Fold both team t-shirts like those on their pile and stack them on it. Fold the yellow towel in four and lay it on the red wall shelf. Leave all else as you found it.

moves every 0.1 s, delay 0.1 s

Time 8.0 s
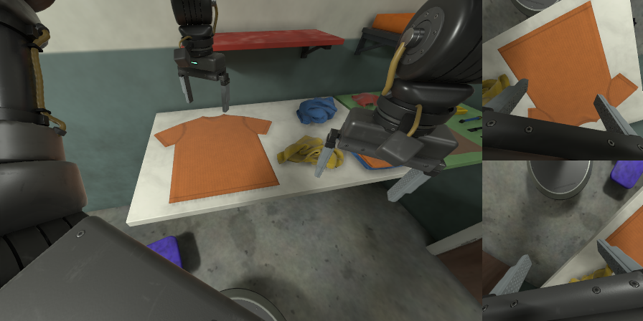C544 R550561299500600500410500543110e603491267 L475558366500600500410500543110e423488332 E526545

hold
B505500506
B517500520
B533501539
L499503504 B547502554
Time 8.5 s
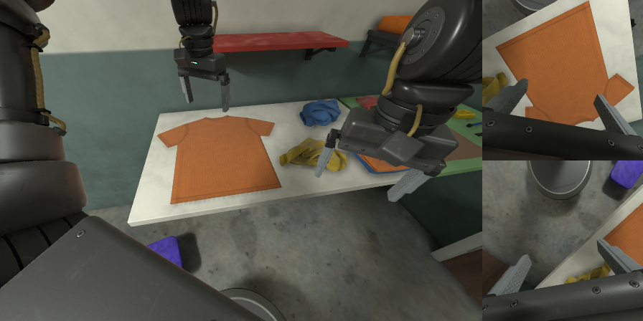C544 R550561299500600501410500543110e603491266 L475557366500600501410500543110e424488334 E526545

R499502506 B554503563
B554503562
B547502554
B535501539
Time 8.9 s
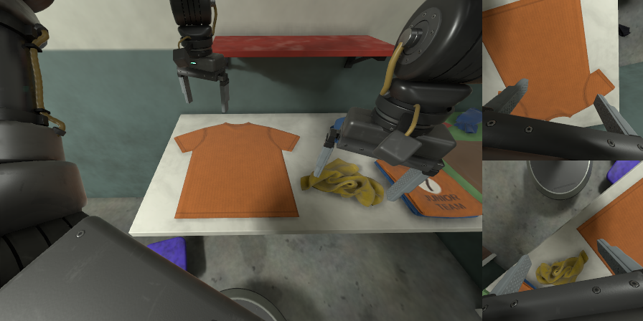C544 R549561299500600500410500543110e602491262 L475558365500600500410500543110e423488331 E526545

B518501521
R501499496 L501497497 B505500514
B500500520
B499500537
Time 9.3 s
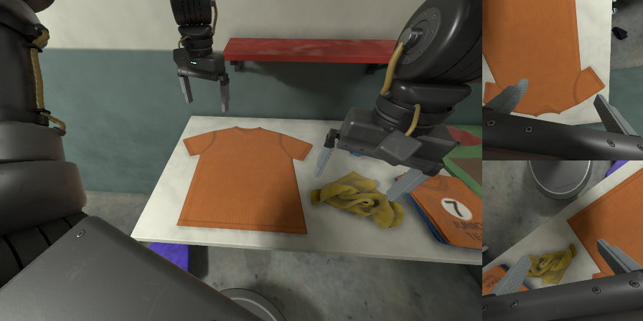C544 R549561299500600500410500543110e603491267 L475558366500600500410500543110e423488333 E526545

L498501501 B500500553
B500500565
R498500501 L497501500 B500500571
R499499499 B500500572
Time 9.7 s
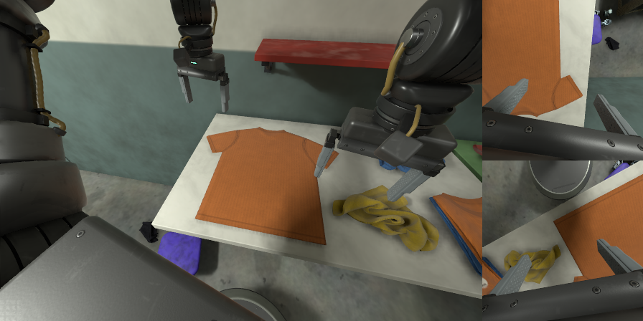C544 R549561299500600500410500543110e603491267 L475558366500600500410500543110e422488332 E526545

B500500569
B500500560
B500500546
L502500500 B500500529
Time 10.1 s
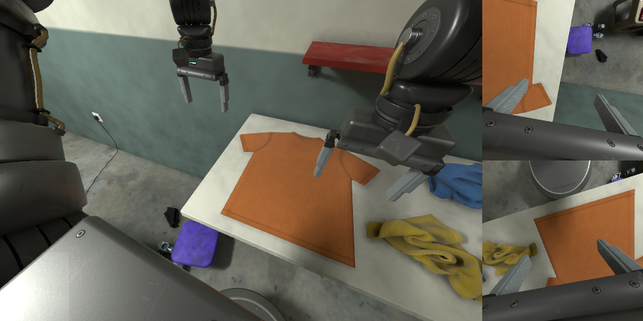C544 R549561299500600500410500543110e604491266 L475558366500600500410500543110e424488333 E526545

hold
R502500498 L504499499
hold
L501500501
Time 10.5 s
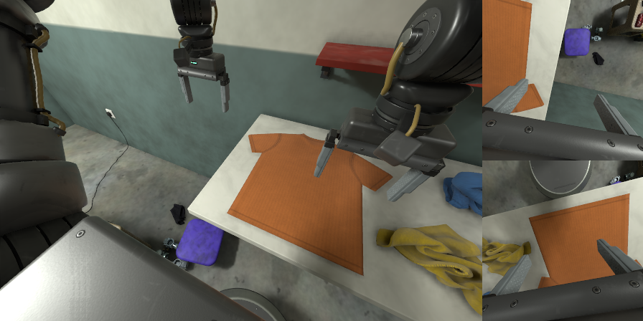C544 R549561299500600500410500543110e603491268 L475558366500600500410500543110e422488333 E526545

hold
hold
hold
hold
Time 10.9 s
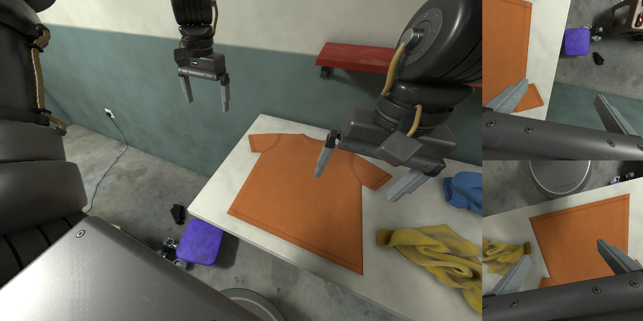C544 R549561299500600500410500543110e603491267 L475558366500600500410500543110e423488332 E526545

hold
R500495500e500496500 L500495500e500496500
R500488500e500489500 L500488500e500489500
R500480500e500480500 L500480500e500481500
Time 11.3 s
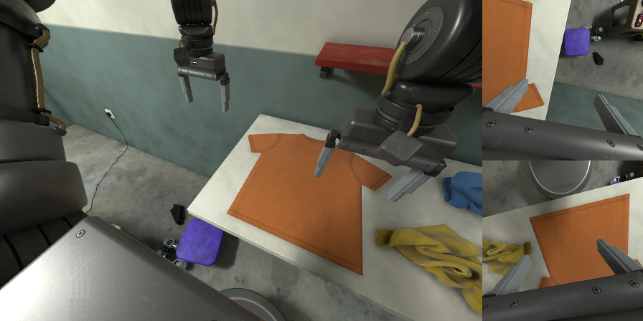C544 R549561299500600500410500543110e603491267 L475558366500600500410500543110e423488332 E526545

R500475499e499475499 L500474499e501475499
R500471499e499472498 L500471499e501473498
R500471500e499474498 L500472499e501474498
R500474500e499476499 L500475500e501476499
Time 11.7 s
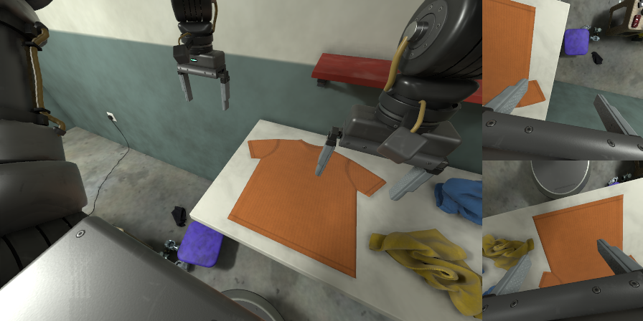C544 R549560299500600500410500543110e603492267 L475556366500600500410500543110e423489332 E526545

R500479500e500479501 L500478500e500478500
R500479500e500478501 L500478500e500478501
R500478500e500477501 L500477500e500477501
R500476500e500476500 L500477500e500476500
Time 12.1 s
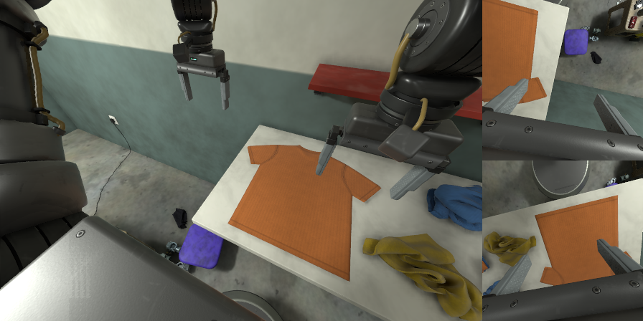C544 R549559299500600500410500543110e603491267 L475556366500600500410500543110e423489332 E526545

R500477499e500477500 L500478500e500477500
R500479500e500478501 L500479500e499478501
R500485500e502482503 L500484500e498481503
R500493500 L500492500
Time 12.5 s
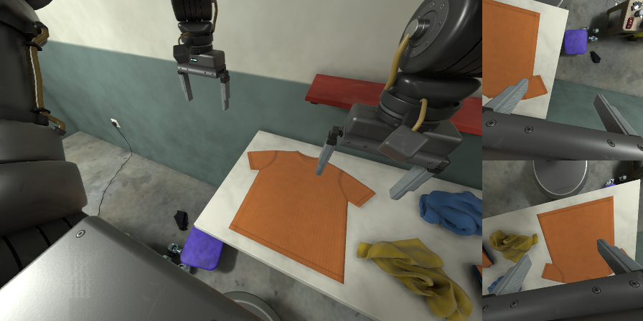C544 R549560299500600500410500543110e603491267 L475556366500600500410500543110e423489332 E526545

hold
L500500500
hold
hold
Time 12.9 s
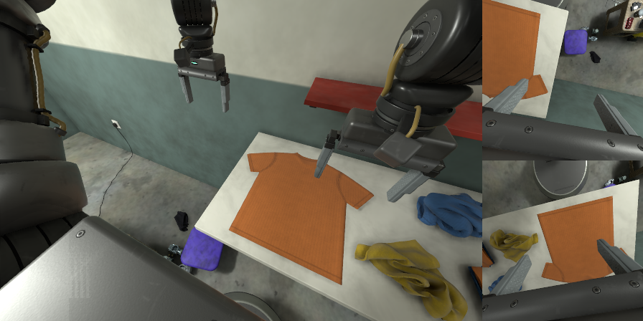C544 R549561299500600500410500543110e603491267 L475558366500600500410500543110e423488332 E526545

hold
R500499500 E495499
E477498
E448495
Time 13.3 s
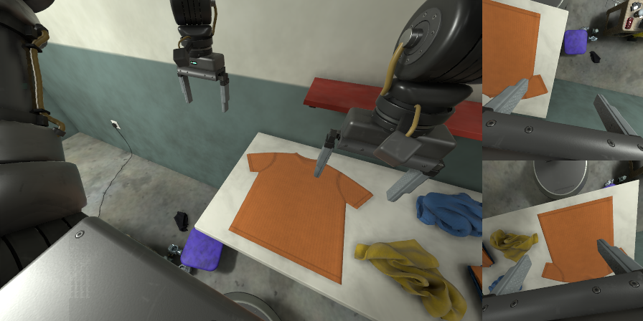C544 R549561299500600500410500543110e603491268 L475558366500600500410500543110e422488332 E525545

E414491
E382488
E359485
E344484
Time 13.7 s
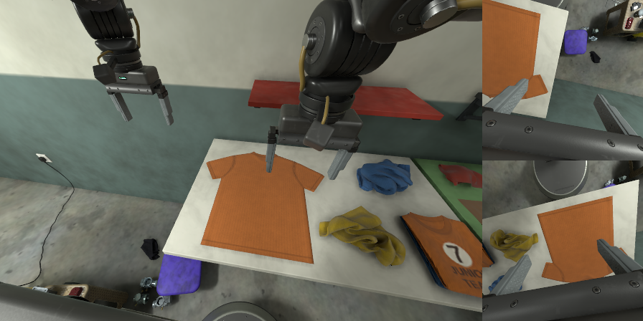C542 R522562312500600500400500509110e584492301 L429558348500600500400500509110e392489299 E505543

E340483
E347484
E363485
E390488
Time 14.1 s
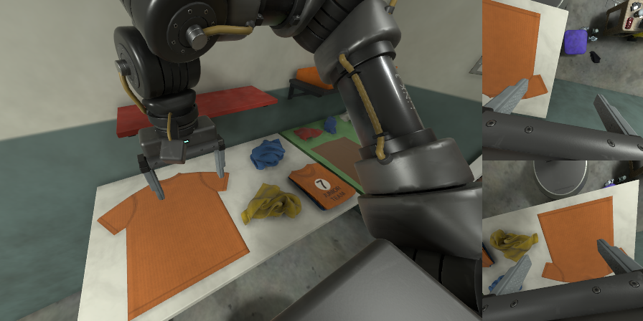C538 R469563308500600500416500446110e523493337 L372560281500600500416500446110e373490219 E468539

E424492
hold
hold
hold
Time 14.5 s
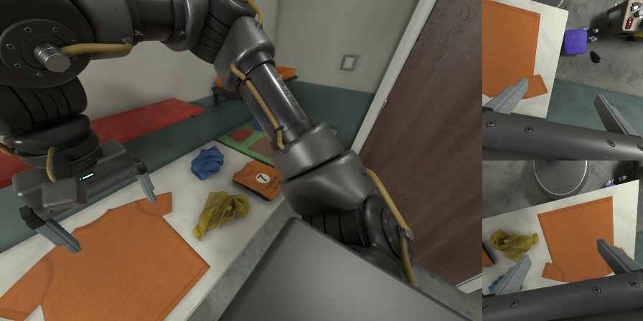C536 R445564294500600500437500422110e488494339 L363560238500600500437500422110e383491179 E449537

hold
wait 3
E506501
E527506
E560513
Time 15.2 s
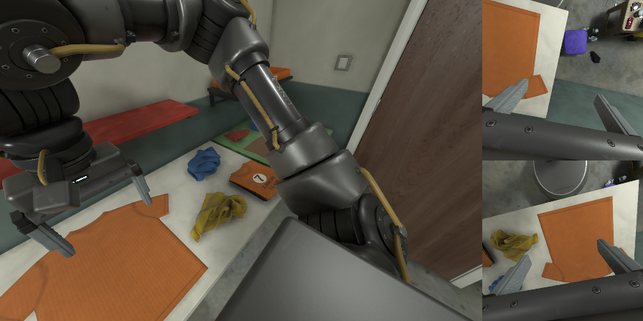C536 R445564294500600500438500422110e487494339 L362560236500600500438500422110e383491178 E449537

E595521
E622527
E636530
E633530
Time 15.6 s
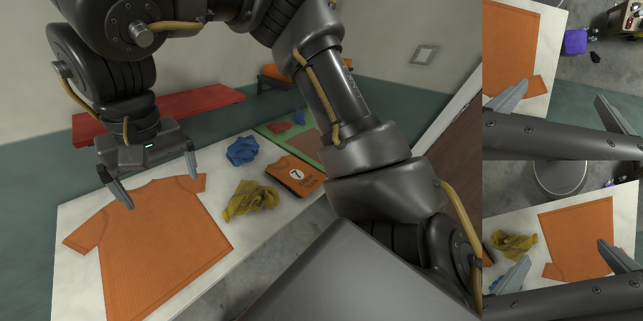C540 R467562308500600500416500445110e522493338 L371559279500600500416500445110e373490217 E467541

E616526
E583519
hold
hold
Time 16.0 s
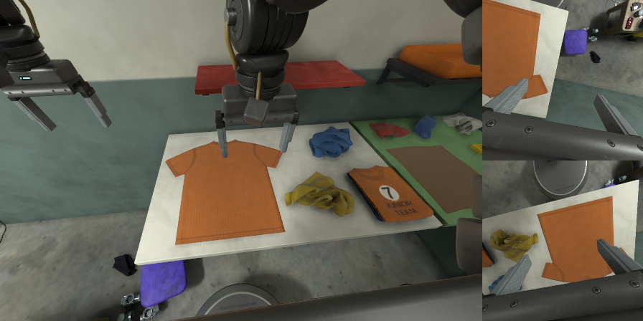C547 R509560316500600500400500493110e571490315 L411557337500600500400500493110e382487282 E496548

hold
hold
hold
hold
hold
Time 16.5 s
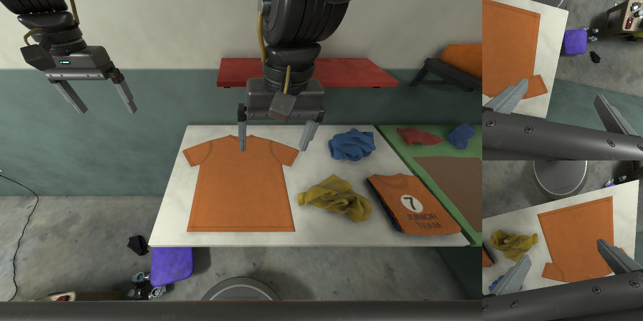C548 R515560315500600500400500500110e577490310 L419556343500600500400500500110e386487290 E500549

R498503500500502500500 L501504500500504500500e502497499
R496507500499504500495e498500500 L502508500499509501495e505494498
R493512500498506501500e496498500 L503513500498514501500e509493500
R491515499498507501492e495497499 L503516501498517501492e510495502
R490516499498508501500e493498499 L503518502498519501500e508498505
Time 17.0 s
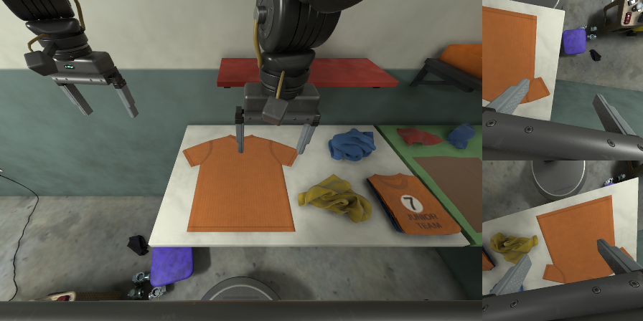C548 R514562315500600499400500504105e576490310 L420559343499600499401499510105e388486290 E500549

R489516499498509501496e492498499 L501519503498520501496
R488515499497509501500e491498500 L501520504498520502500
R488516498497508501497e490500501 L501520504498520502497
R489516498498508501500e491504504 L502520505498520501500
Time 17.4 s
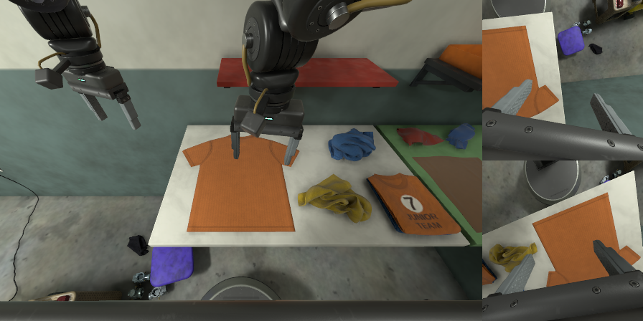C548 R509569314498600496401499516098e573489310 L420567344497600496407498536098e391486293 E500549

R489517498498509501497 L502520505498520501497
R489516498498509501500 L503519505498519501500
R490516499498509501497 L504519505499519502497
R490516499498508501500 L504518506499519501500
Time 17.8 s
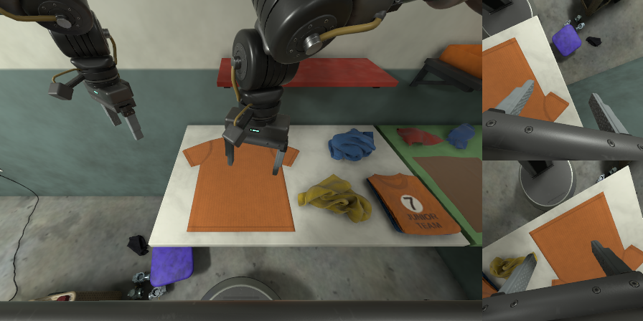C548 R505575314497600493404499527092e569492312 L421575346494600495420498559092e394489297 E500549

R489516499498508501496 L504519506498520501496e505513515
R488516499497508501500 L504518506498520501500e505514515
R489515499497509501497 L503519506498520502497
R490515499498509501500 L502518506498519502500
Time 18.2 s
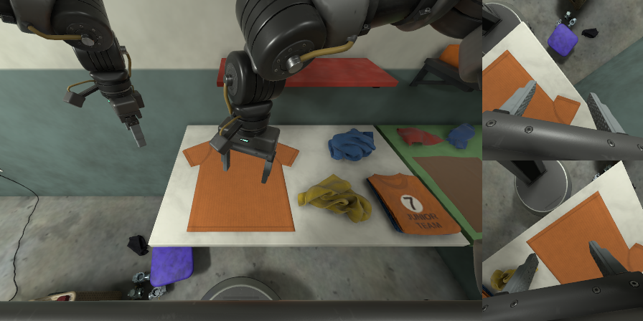C548 R501581313495599490407499538085e566497316 L423582348491599494438499579085e396493303 E500549

R490514499498508501497 L503518506498519502497
R489516499498508501500 L504518507499519502500e507511513
R487517499498509501496 L504519508499519502496e506514514
R485519499497511502500 L503521511499519504500e510514515
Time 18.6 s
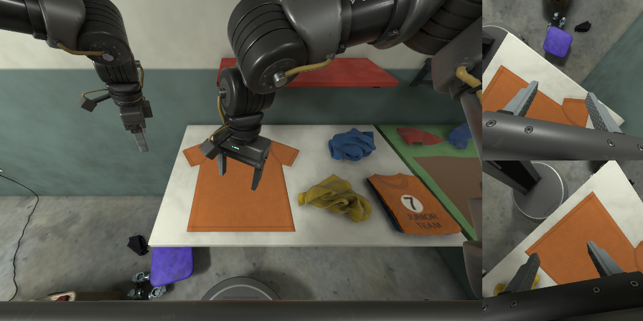C548 R497587313493599488412499548079e563503320 L424589351486599495461499592079e399496307 E500549

R483520500497512503497 L503523514500519505497
R483520499497512503500 L505525517501519506500e516517517
R483520498498512503497 L507526519501519506497e515521518
R482520497498512503500 L507526519501519506500
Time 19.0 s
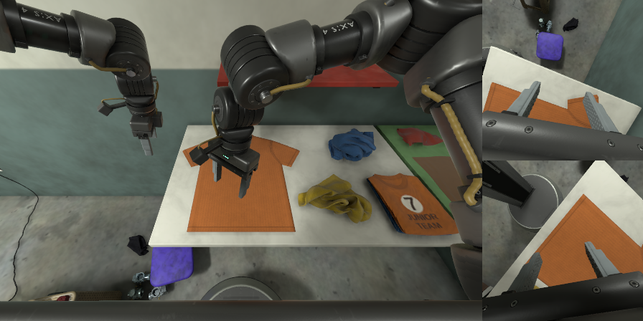C548 R491595313488598485421499561072e560510323 L425598356480598499486498599072e405502314 E500549

R482520497498512504496 L506525519501519505496
R483520497497512504500 L506524520502519505500e513522515
R484520498497512504497 L506524521502519505497e513524515
R484520498497512503500 L505523521501519506500e514522513
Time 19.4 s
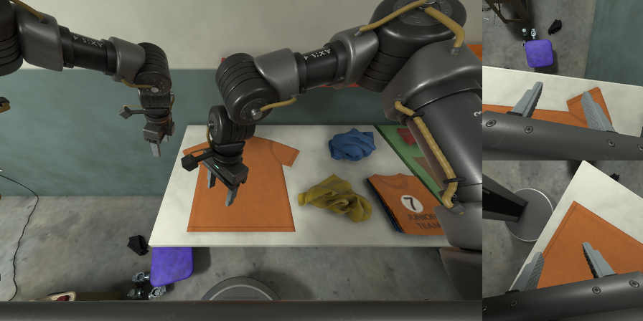C548 R484603312481597485432498573065e557519327 L428608364473596506512497599065e411510320 E500549

R483519497498512503496 L504521521501519506496e514519511
R483518497498512503500 L505519521501519506500e512518509
R483516498498512503497 L505517520502519505497e509518508
R484516498497512503500 L505515519501519505500e507518507
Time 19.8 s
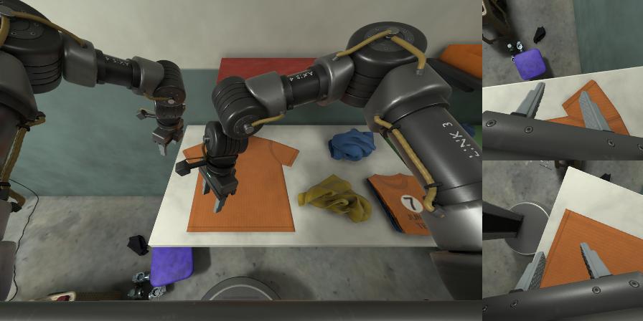C548 R477611311475596485445499583058e554527329 L430617372468594514537498593058e416518325 E500549

R483515498497512504497 L506514519502519505497e504520507
R479519497498514504500 L507515524503519505500e502524507
R474523497499517504497 L509518528504519505497e501529507
R473525498499518504500 L509517529504519504500e500527506
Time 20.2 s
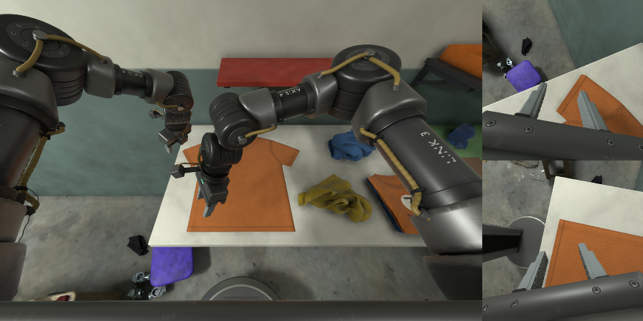C548 R470617310468594486460500592052e551535330 L432622380467591525560500580052e418526328 E500549

R474523500499518504496 L509515528504519503496e498523504
R476520500500518505500 L509511526505519503500e496520503
R478517500500518505500 L509509524505518504500e495518501
R483512499500514504500 L508504519504515503500e497511501
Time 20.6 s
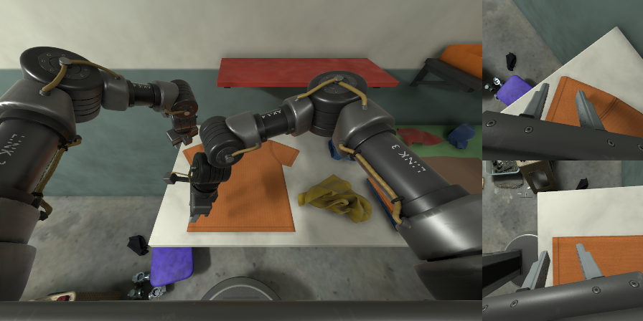C548 R460626310461592494484500599045e544545330 L436629391470588537578500562045e419536330 E500549

R489509500500510502500 L506501513503511502500
R494505500500506501500 L503500506502506501500
R498502500500503501503 L501500502501503500503
hold
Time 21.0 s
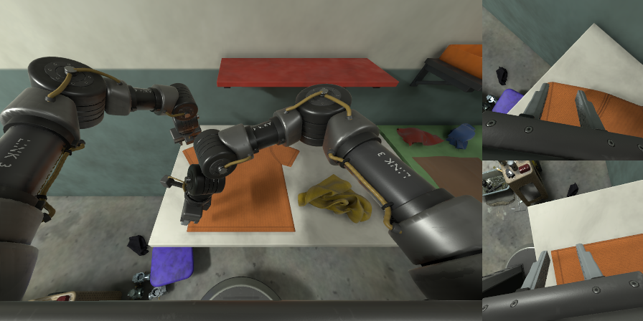C548 R455631310457590500499500600045e540550329 L438630397474585545587501549045e418539330 E500549

hold
R500499500500499500496 L501500500500500500497
hold
hold
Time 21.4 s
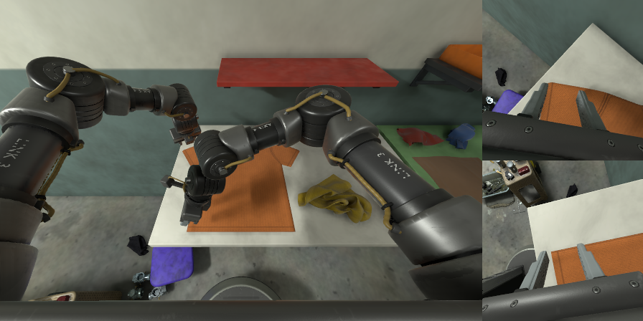C548 R454631310456590500499500600046e541551329 L438630397474585546587500548048e417539330 E500549

hold
R501506500 L500506502
R501513501 L500512504
R501522503 L501521506
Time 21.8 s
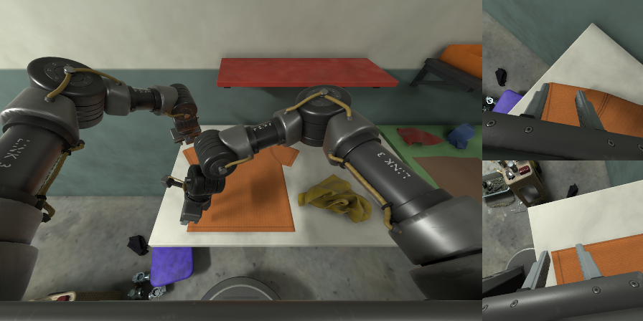C548 R454630310456590500499500600044e541551329 L438630397474585546587500548044e418540330 E500549

R502525505 L501525508
R501524504 L501525506e503527502
R501520503 L500519503
R499514500 L499513501
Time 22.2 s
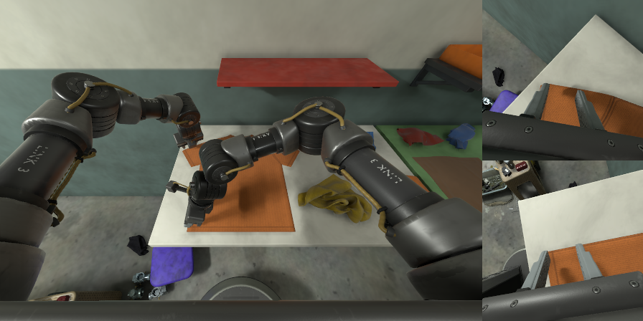C548 R455640311456590500499500600044e541558329 L438639400474585545587501548044e420547331 E500549

R499510500 L500508501
R499507499 L501506500
R500504500 L501504500
R500502500
